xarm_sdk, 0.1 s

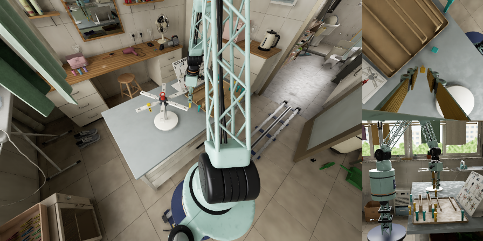R 594 -384 948, 0 0 -100, -64 77 0, 34. Base. Camera 38 164 1643, 48 -38 -79, -62 -78 0
arm.set_servo_cartesian([593.6, -383.9, 948.4, -179.9, 0.1, -140.2])
arm.set_gripper_position(163)
base.move(0.0, 0.0, 0.0)

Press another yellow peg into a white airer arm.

arm.set_servo_cartesian([592.9, -384.4, 930.8, -179.8, 0.2, -140.7])
